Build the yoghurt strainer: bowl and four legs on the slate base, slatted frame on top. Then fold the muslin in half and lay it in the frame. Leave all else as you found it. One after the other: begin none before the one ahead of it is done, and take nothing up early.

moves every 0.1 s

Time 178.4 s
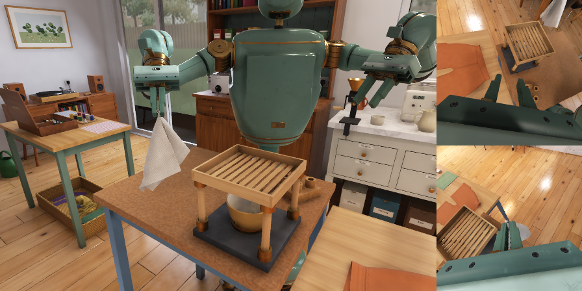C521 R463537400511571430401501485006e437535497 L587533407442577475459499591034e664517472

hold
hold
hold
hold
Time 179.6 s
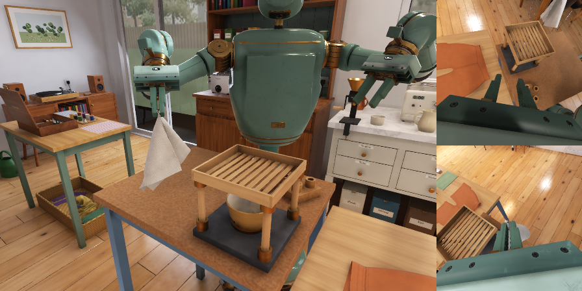C521 R463537400511571430401501485006e437535497 L587533407442577475459499591034e664517472

hold
hold
hold
hold
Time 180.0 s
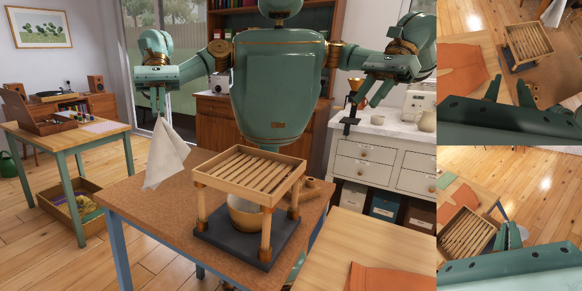C521 R463537400511571430401501485006e437535497 L587533407442577475459499591034e664517472

hold
hold
R502501498500500501505
R504502496
R507504493499500502505
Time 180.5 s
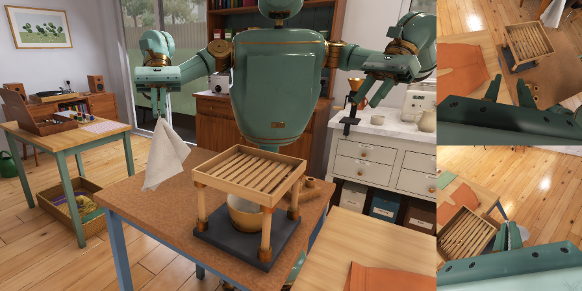C521 R463537399511571430401500485007e438535496 L587533407442577475459499591034e664517472

R509505492499500502500
R511506491499500503500
R512507491499500503500
R515508491499500503500
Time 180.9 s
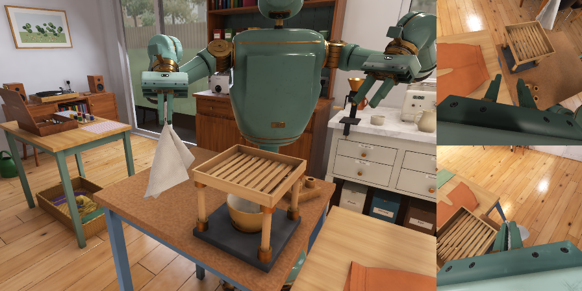C521 R468541395508570429401496485007e441538493 L587533407442577475459499591034e664517472

R516508491499500503500e514509488
R519508493499500504500
R521509496499500505500
R521509499499500505500
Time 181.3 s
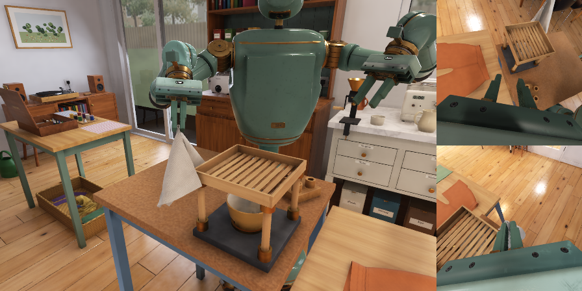C521 R476544392504570429402489484007e447541488 L587533407442577475459499591034e664517472

R522510502499500504500
R522511503500500504500
R522510503500500504500
R521509502499500504500
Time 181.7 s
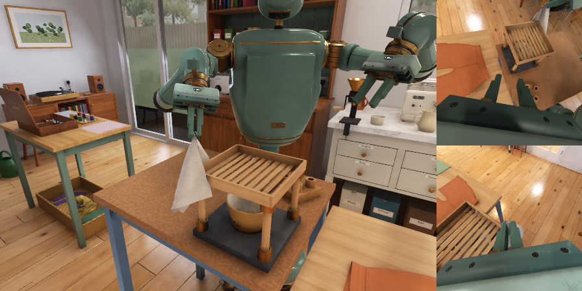C521 R485549392499569428403483485007e451544486 L587533407442577475459499591034e664517472

R521507502499500504500
R522506502499500505500
R523506503499500505500
R523507503499500505500
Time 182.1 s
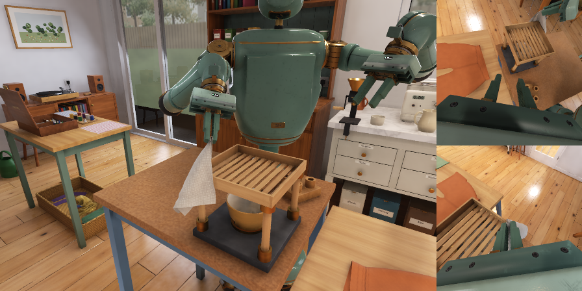C521 R494552393495568427404476485007e456547483 L587533407442577475459499591034e664517472

R523507503499500504500
R523507503499500504500
R523507504499500505500
R523507505500500505500
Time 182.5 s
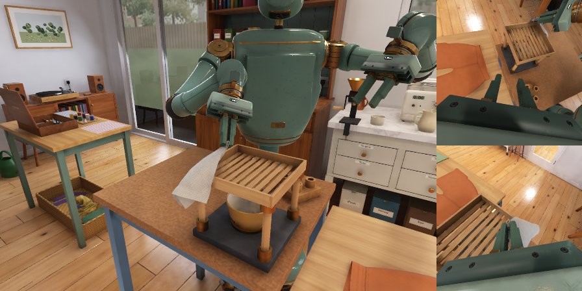C521 R504555394490567426406470485007e463550480 L587533407442577475459499591034e664517472

R524506506500500505500
R523505506499500504500
R523505505499500504500
R524506505499500504500
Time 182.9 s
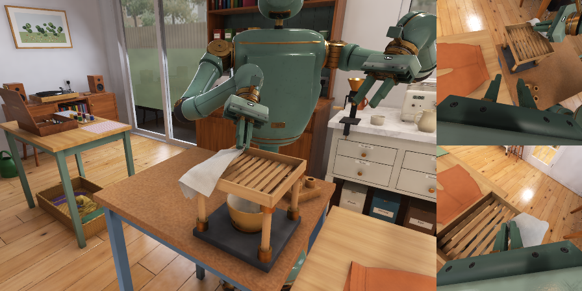C521 R514557396486566426408464486007e470552478 L587532407442577475459499591034e664517472

R524506505499500504500
R523507505499500504500
R522507505499500504500
R521506505499500503500 L500499501
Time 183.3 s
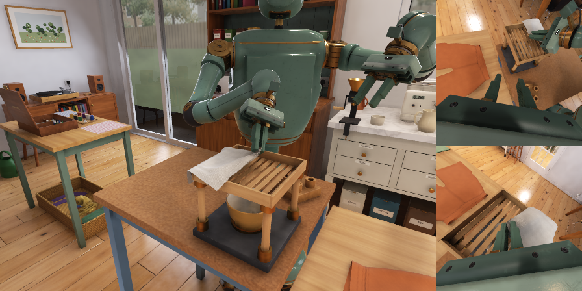C521 R524560398482564425410458486007e478555476 L587533407442577475459499591034e664517472

R519505504500500503500
R516504503500500503500
R514503503e511500497
R513503503499500502500e509499497
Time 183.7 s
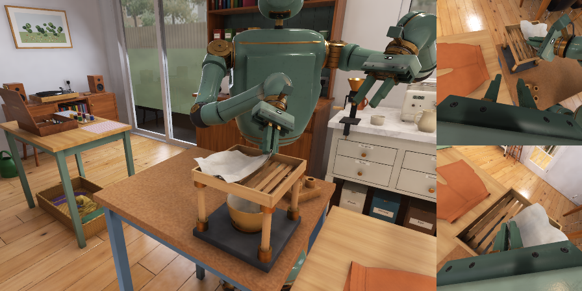C521 R530562399480563425412455487007e485556475 L587532407442577475459499591034e664517472

R511502503
R507501502500500501500
hold
hold
hold
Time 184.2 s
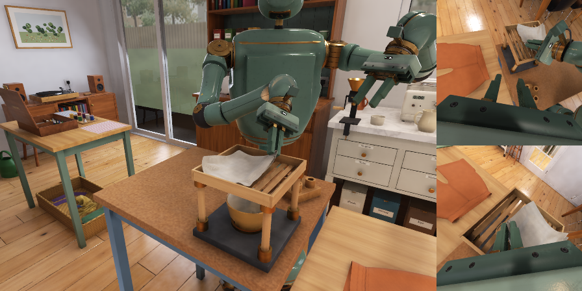C521 R533563399479562425412454487007e487556474 L587532407442577475459499591034e664517472

hold
hold
R503500499500499500500
R506500498500498501500
R509501497500497501500
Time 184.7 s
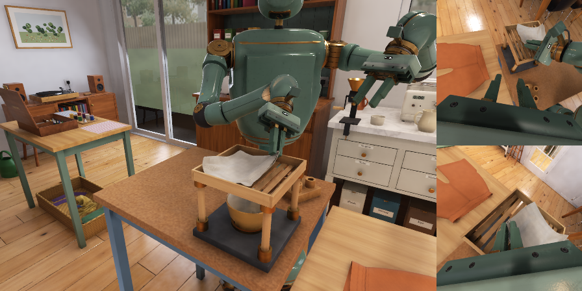C521 R534563399479562425413453485007e488556474 L587532407442577475459499591034e664517472

R511501496500497500500
R512501496499497500500
R513502496499496501500
R513503498500495501500
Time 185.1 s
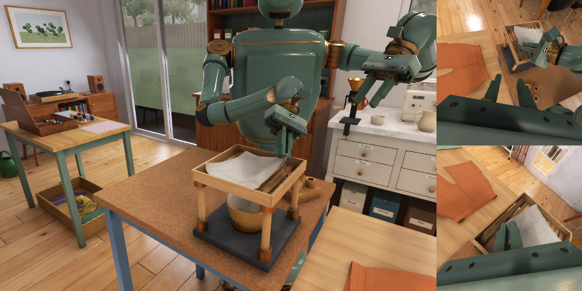C521 R539564397482562423414452482007e490554472 L587532407442577475459499591034e664517472

R512503500500495501500
R512503505500494501500
R511503508499493501500
R508503509500494500500
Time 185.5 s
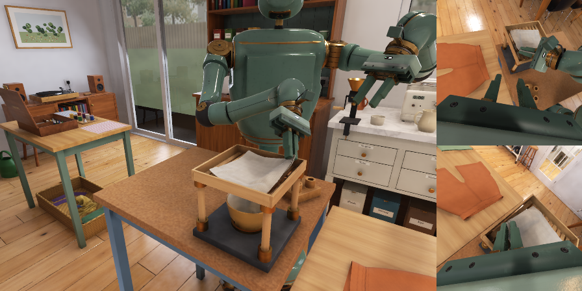C521 R544566398489561422417451474007e490554472 L587532407442577475459499591034e664517472

R505503510500495500500
R503502509500496500500
R502501507500497500500
R501500504
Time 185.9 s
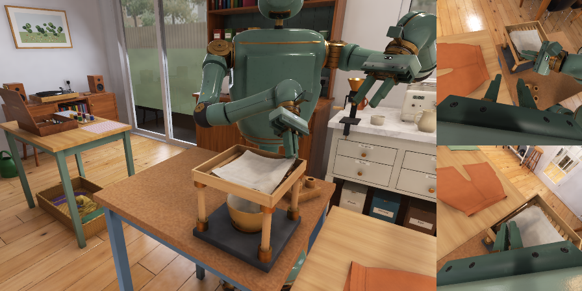C521 R546566401493561421418451469007e488556474 L587532407442577475459499591034e664517472

hold
hold
R498500501
R496500502499500501500
R495500502
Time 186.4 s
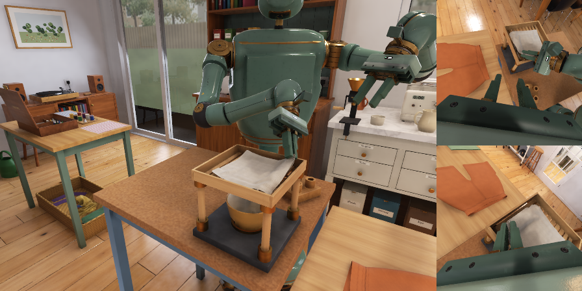C521 R545567402493561421419451469007e487556474 L587532407442577475459499591034e664517472

R495500502500500501500e494498499
R496500501
R497500501500500501500
R498499501
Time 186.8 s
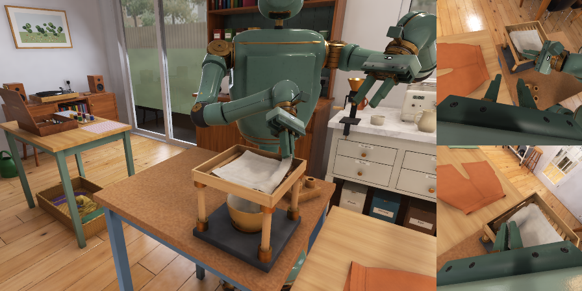C521 R543567402492561421419450469007e485555474 L587532407442577475459499591034e664517472

hold
hold
hold
R500500500500500500514
R500500501500500500511
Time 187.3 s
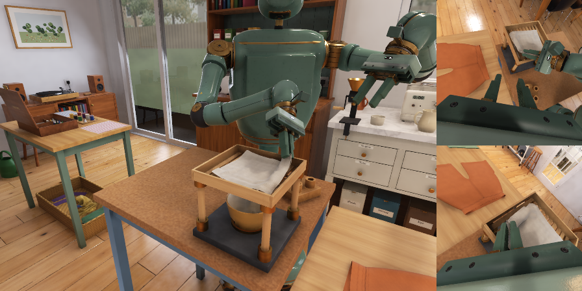C521 R543567402492561421419449469011e485555474 L587532407442577475459499591034e664517472

hold
hold
hold
hold
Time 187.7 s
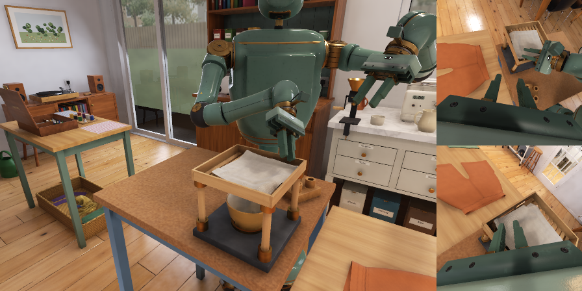C521 R543567403492561421419449469018e485556474 L587532407442577475459499591034e664517472

R500499500e495493496
Re489481490
Re486472485
Re486468484
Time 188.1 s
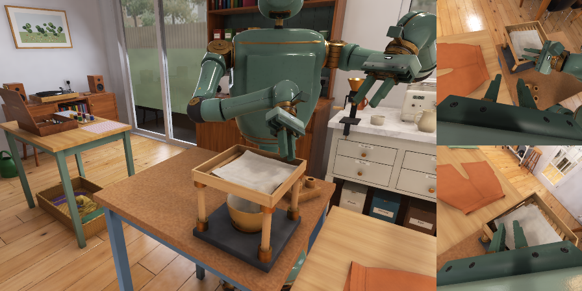C521 R543567402492560421420449470018e482549470 L587532407442577475459499591034e664517472

Re488466484
Re491464485
R500499502e493468488
R500496504e496479493
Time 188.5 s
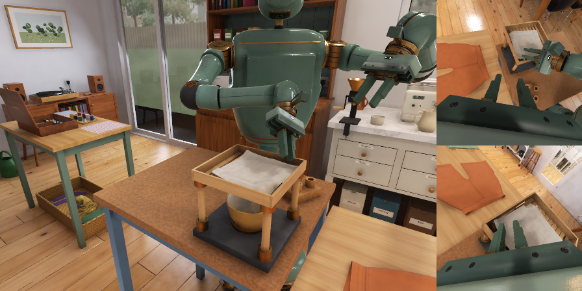C521 R543567403492560421419449470018e478535464 L587532407442577475459499591034e664517472

R501492507e498491497
R501486510e499495499
R501483513e499496499
R500480516e498495499
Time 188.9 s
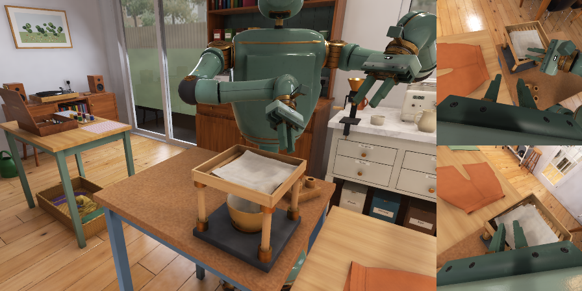C521 R543562406492561421419449469018e477532464 L587532407442577475459499591034e664517472

R498480518501501499500
R496482516504504495500
R494486513506507493500
R492488511507508491500e494488498
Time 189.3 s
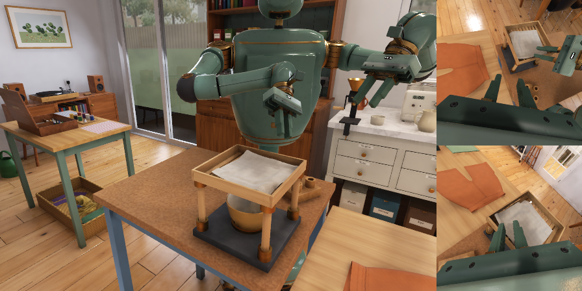C521 R542555413492565424415456471018e476530463 L587532407442577475459499591034e664517472

R490488511508508491500e491484498
R490488513509508491500
R490487514508508491500
R491486514508508491500
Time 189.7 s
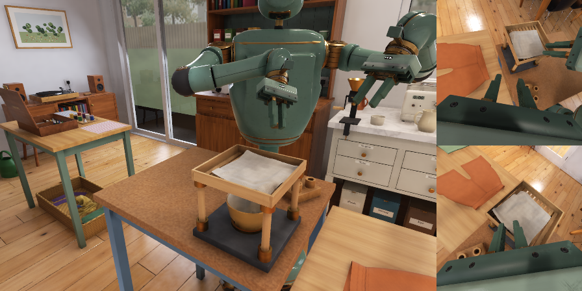C521 R538550418493574433407471477018e472524463 L587532407442577475459499591034e664517472

R491486514508508491500
R492485514508508491500
R492486513508508491500
R492486513508508491500
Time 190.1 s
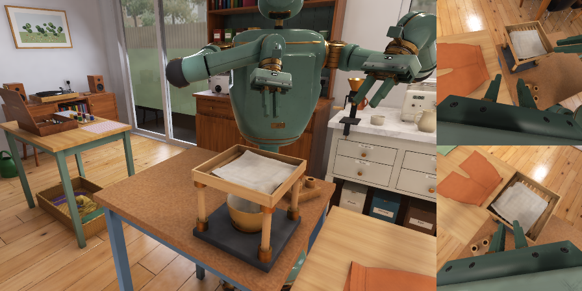C521 R535544424497581442402485486018e468517464 L587532407442577475459499591034e664517472

R493487513508508492500
R494489512507507493500
R495491510506505494500
R495492507505504495500
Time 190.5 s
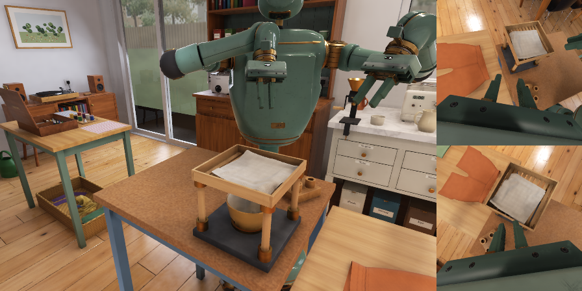C521 R532540428500586449400496494018e463511465 L587532407442577475459499591034e664517472

R496494505503503496500
R498497503502502498500
hold
hold
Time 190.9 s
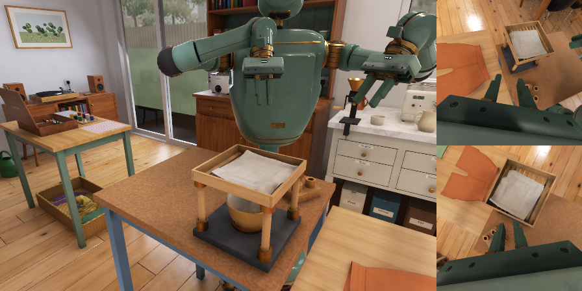C521 R531538430502588453400501497018e462510466 L587532407442577475459499591034e664517472

hold
R500499501500500500540
R497498504499501500540
R493498509499503500540
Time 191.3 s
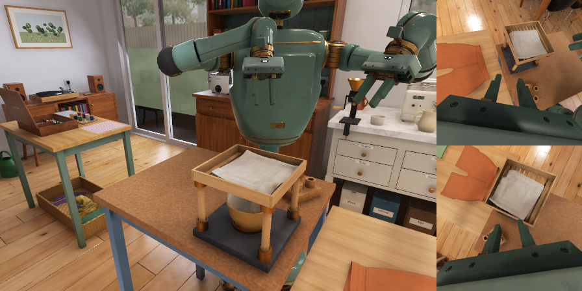C521 R531538430502588453400501497035e462509466 L587532407442577475459499591034e664517472

R488498513499504500530
R485497516499505500500
R483497519499506500500e487491509
R482497520499507500500e487489510
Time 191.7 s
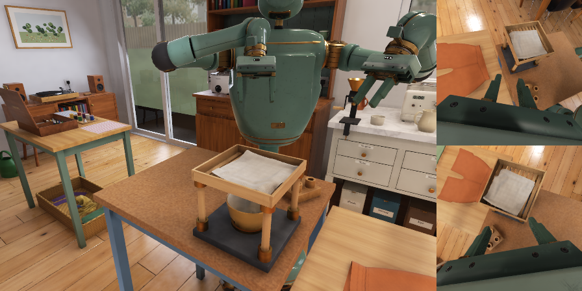C521 R525537437499587451400501505080e456506470 L587532407442577475459499591034e664517472

R483497518499507501500e487489509
R485497515499505501500
R488498512500504500500
R491498509500503500500
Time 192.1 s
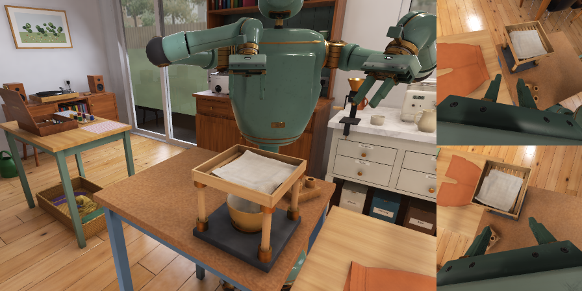C521 R519536444494586450401501513080e452502474 L587532407442577475459499591034e664517472

R496499506
hold
R500499501
hold
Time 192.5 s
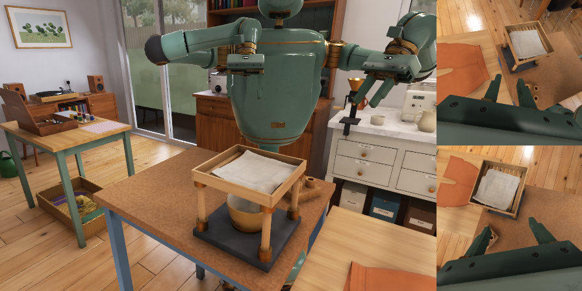C521 R518535445494586450401501514080e451501474 L587532407442577475459499591034e664517472

hold
hold
hold
hold
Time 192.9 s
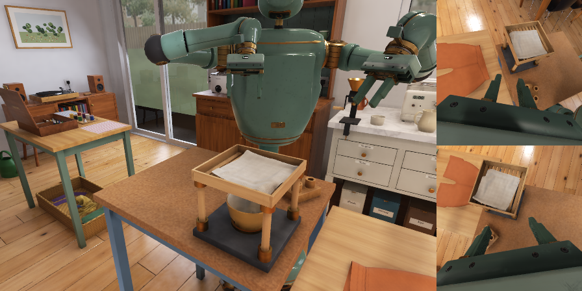C521 R518535445494586450401501514080e451501474 L587532407442577475459499591034e664517472

hold
hold
hold
hold
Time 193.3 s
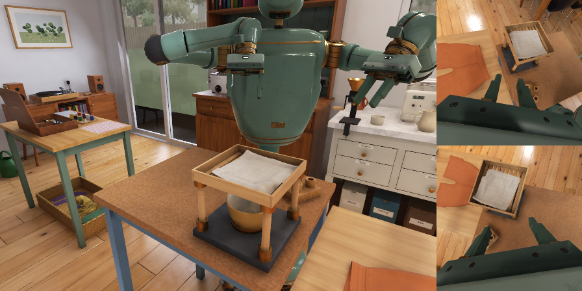C521 R518535445494586450401501514080e451501474 L587532407442577475459499591034e664517472

done
